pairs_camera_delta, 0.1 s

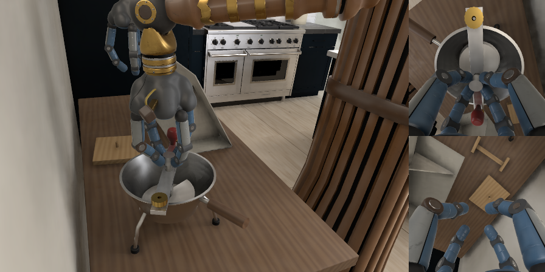R -196 -203 855, -5 88 47, -99 2 -15, 50, tips 0 -35 179, 34 0 179, 0 35 179, -34 0 179. L -76 40 620, 2 87 48, -77 32 -56, 21, tips 0 20 178, 22 -3 180, 0 -21 180, -19 3 178. Camera 508, 6 -88 -47

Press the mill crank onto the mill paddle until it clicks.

R: position x=+0 y=+0 z=+0 rotation rx=+0.1 ry=+0.0 rz=+0.0 grip=+1 thumb thumb_x=+0 thumb_y=-1 thumb_z=+0 index index_x=+0 index_y=+0 index_z=+0 middle middle_x=+0 middle_y=-1 middle_z=+0 ring ring_x=+0 ring_y=+0 ring_z=+0 | L: position x=+1 y=+2 z=+1 rotation rx=+0.0 ry=-0.1 rz=+0.0 grip=+2 thumb thumb_x=+0 thumb_y=+1 thumb_z=-1 index index_x=+1 index_y=+0 index_z=-1 middle middle_x=+1 middle_y=-2 middle_z=-1 ring ring_x=+0 ring_y=+0 ring_z=+0
